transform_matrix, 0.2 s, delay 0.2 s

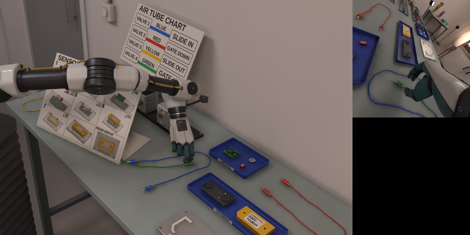R 260 -742 909, 2 -2 -100, -83 -55 0, 27, tips 15 26 125, 23 68 126, 6 67 125, -10 40 66, -21 39 60. Base. Camera -916 -1085 1858, 80 26 -54, 33 -94 4
matrix: 0.552 -0.833 0.015 0.260 -0.833 -0.553 -0.023 -0.742 0.027 0.000 -1.000 0.909; gripper: 0.027; thumb: 0.015 0.026 0.125; index: 0.023 0.068 0.126; middle: 0.006 0.067 0.125; ring: -0.010 0.040 0.066; little: -0.021 0.039 0.060
base: 0.000 0.000 0.000

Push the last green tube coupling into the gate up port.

matrix: 0.552 -0.834 0.015 0.263 -0.833 -0.552 -0.023 -0.745 0.027 0.000 -1.000 0.901; index: 0.024 0.067 0.125; middle: 0.006 0.068 0.125; little: -0.021 0.039 0.059
